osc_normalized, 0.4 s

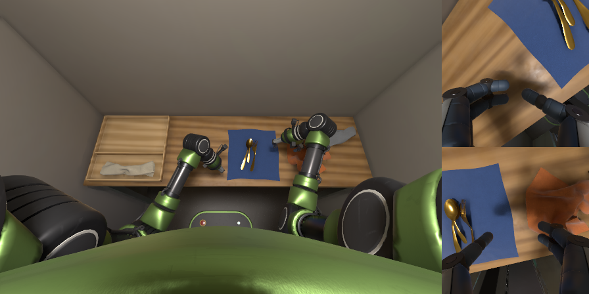R 454 -302 109, 6 -7 -100, -13 -99 6, 74, tips 0 -46 145, 12 45 147, -12 45 147. L 398 30 78, 33 -5 -94, -73 -65 -23, 18, tips 0 18 130, 12 -17 131, -12 -17 130. Base. Head 0 66. Camera 92 -1 918, 41 0 -91, 0 -100 0

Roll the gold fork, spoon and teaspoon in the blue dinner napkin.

[0.052, 0.273, -0.069, 0.045, 0.047, 0.073, -0.18, 0.000, 0.000, 0.000, 0.000, 0.000, 0.000, 0.000, 0.000, 0.000, -0.080, -0.037, -0.016, -0.045, 0.159, 0.396, 0.71, 0.000, 0.000, 0.000, 0.000, 0.000, 0.000, 0.000, 0.000, 0.000, 0.000, 0.000, 0.000, 0.000, 0.000]
